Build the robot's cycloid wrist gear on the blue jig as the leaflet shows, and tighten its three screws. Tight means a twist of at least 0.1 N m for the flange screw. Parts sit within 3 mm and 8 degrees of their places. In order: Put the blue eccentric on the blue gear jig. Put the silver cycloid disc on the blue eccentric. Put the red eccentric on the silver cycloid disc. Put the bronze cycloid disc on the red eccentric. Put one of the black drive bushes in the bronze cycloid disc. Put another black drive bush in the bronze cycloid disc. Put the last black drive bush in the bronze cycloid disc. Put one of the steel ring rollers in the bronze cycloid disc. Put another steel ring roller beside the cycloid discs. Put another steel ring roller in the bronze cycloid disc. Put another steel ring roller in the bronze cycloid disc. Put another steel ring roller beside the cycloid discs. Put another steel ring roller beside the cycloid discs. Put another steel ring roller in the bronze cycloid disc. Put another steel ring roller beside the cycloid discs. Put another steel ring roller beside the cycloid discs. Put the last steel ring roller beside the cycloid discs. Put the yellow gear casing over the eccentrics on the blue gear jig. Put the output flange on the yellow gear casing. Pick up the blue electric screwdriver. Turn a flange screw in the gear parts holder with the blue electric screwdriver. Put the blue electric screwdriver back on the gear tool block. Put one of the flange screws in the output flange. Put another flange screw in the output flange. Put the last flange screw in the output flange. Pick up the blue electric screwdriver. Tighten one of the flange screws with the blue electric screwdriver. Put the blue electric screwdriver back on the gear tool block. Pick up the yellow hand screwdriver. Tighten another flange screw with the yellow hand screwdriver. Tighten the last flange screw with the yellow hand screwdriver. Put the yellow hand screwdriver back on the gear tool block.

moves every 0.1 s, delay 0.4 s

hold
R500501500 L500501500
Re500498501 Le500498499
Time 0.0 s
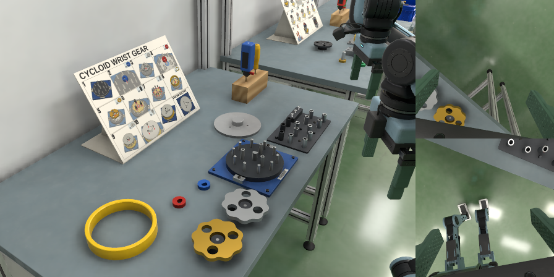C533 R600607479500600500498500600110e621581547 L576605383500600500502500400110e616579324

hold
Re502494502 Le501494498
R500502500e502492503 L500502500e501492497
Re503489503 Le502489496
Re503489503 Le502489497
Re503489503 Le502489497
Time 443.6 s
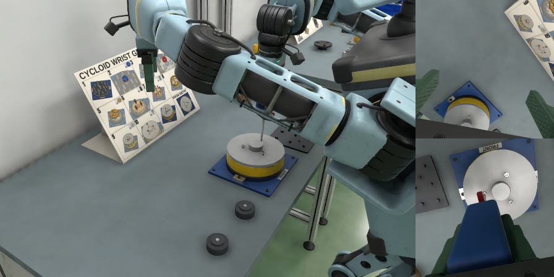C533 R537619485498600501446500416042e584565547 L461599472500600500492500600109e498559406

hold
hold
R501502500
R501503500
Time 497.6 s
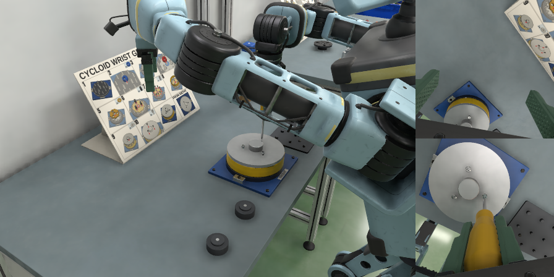C533 R538624485502600500481500598027e580581547 L461599472500600500492500600109e497559406

hold
hold
hold
hold
R500500501
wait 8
R500502499
R500503499
R500503500
R500502500
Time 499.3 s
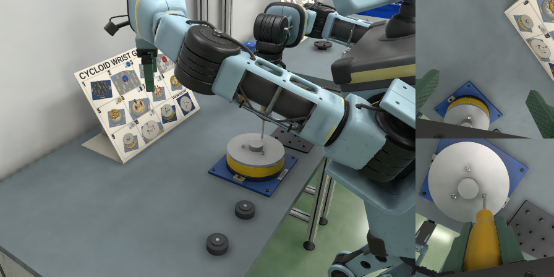C533 R538624485502600500481500598027e581581547 L461599472500600500492500600109e497559406

R500502500
R500502500
R500502500
R500503500
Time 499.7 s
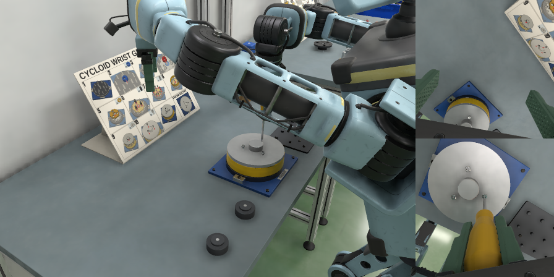C533 R538625485502600500481500598027e581582547 L461599472500600500492500600109e497559406

R500503500
R500503500
hold
R500500500500500500500
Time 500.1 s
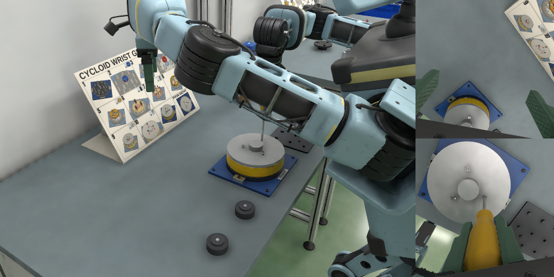C533 R537626485501600500481500598027e581582547 L461599472500600500492500600109e497559406

hold
hold
hold
hold
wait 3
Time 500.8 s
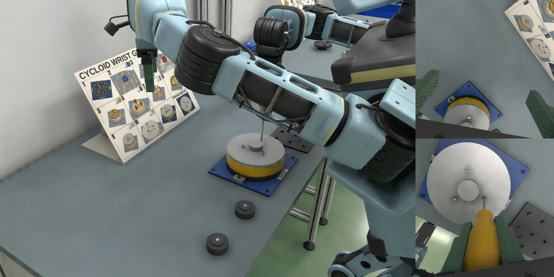C533 R537626485501600500481500598027e581582547 L461599472500600500492500600109e497559406

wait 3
R500501500
hold
R500502500
R500502500500502500500
R500502500500505500500
R500502500500507500500
R500502500500508500500
R500502500500508500500
R500501500500508500500
R500502500500508500500
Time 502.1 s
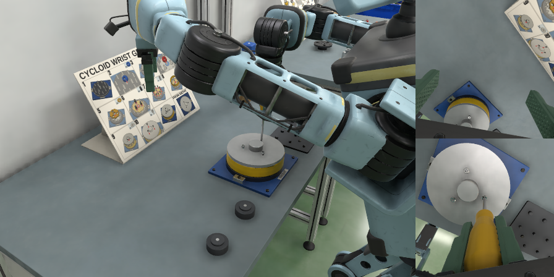C533 R537626485501600500487500599027e581582547 L461599472500600500492500600109e497559406

R500502500500509500500
R500501500500509500500
R500501501499508500500
R500502501499508500500
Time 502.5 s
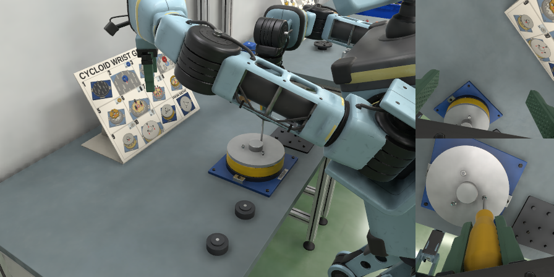C533 R537626485501600500499500600027e581582547 L461599472500600500492500600109e497559406

R500502500500508500500
R500502499501508500500
R500502500500508500500
R500501500500508500500
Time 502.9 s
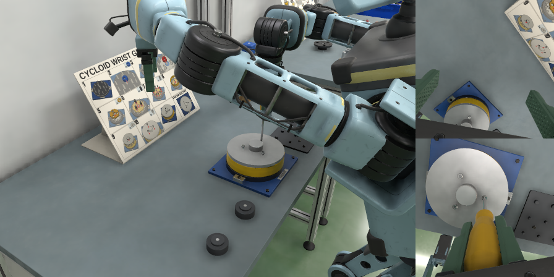C533 R537626485501600499512501599027e581582548 L461599472500600500492500600109e497559406

R500502500500508500500
R500502500500508500500
R500501500500508500500
R500502500500508500500
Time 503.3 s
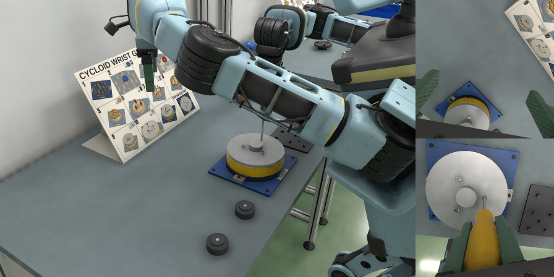C533 R537626485501600499524501597027e581582548 L461599472500600500492500600109e497559406

R500502500500508500500
R500501500500508500500
R500502500500508500500
R500502500500508500500
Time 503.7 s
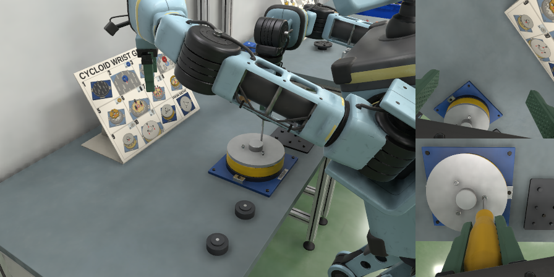C533 R537626485500600499535501594027e581582548 L461599472500600500492500600109e497559406

R500501500500508500500
R500501500500508500500
R500502500500508500500
R500502500500508500500
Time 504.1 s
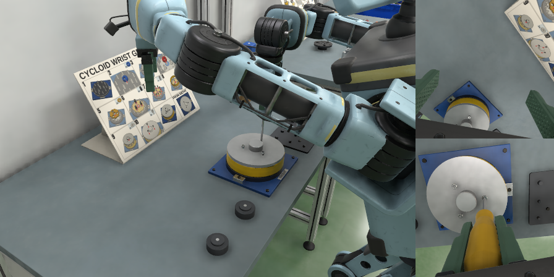C533 R537626485500600499546501589027e581582548 L461599472500600500492500600109e497559406

R500502500500508500500
R500501500500509500500
R500501500500509500500
R500502500500508500500
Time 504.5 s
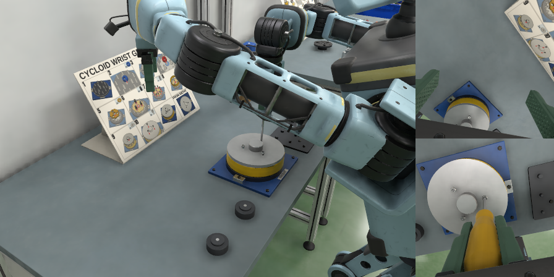C533 R537626485500600499557501582027e581582548 L461599472500600500492500600109e497559406

R500502500500508500500
R500502500500508500500
R500501501499508500500
R500501501499508500500
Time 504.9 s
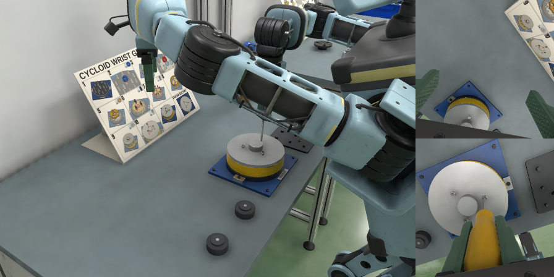C533 R537626485500600499567501575027e581581548 L461599472500600500492500600109e497559406

R500502500500508500500
R500502499501508500500
R500502500500508500500
R500501500500508500500
